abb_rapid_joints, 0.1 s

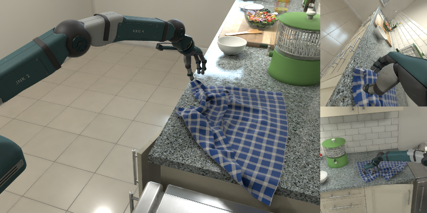R joints 33 61 43 35 -20, 726 -430 993, -3 -22 -97, 95 -30 3, 47, tips 15 16 124, 21 78 126, 4 78 125. Torso joints 631. Camera -310 -640 1523, 79 27 -55, 33 -94 1
MoveAbsJ [33.1,61.3,42.7,35.3,-19.7], vmax, fine, tool0;
g_MoveTo 47.3;
Set_thumb [15.0,15.6,124.1];
Set_index [21.2,77.8,125.6];
Set_middle [4.1,78.0,125.4];
Set_torso [630.7];

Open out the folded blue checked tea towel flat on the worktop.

MoveAbsJ [32.4,61.1,43.9,32.4,-24.4], vmax, fine, tool0;
g_MoveTo 47.4;
Set_thumb [15.1,15.7,124.1];
Set_index [21.3,77.7,125.6];
Set_middle [4.0,77.9,125.5];
